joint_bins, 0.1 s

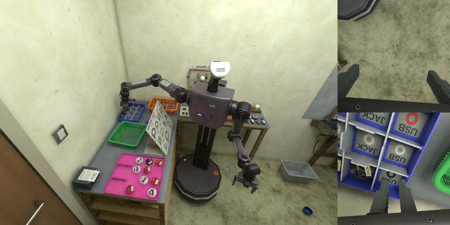R joints 76 114 -93 64 -70 8 90, 133 -789 910, 5 -14 -99, 74 67 -6, 15. L joints -17 0 20 119 25 -104 -43, 323 369 780, 0 0 -100, 0 100 0, 110. Torso joints 717. Base. Camera 1045 167 1818, -72 -37 -59, -46 89 0

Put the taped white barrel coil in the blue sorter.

133 135 128 151 130 123 140 42 128 128 128 128 128 128 128 255 128 128 128 128
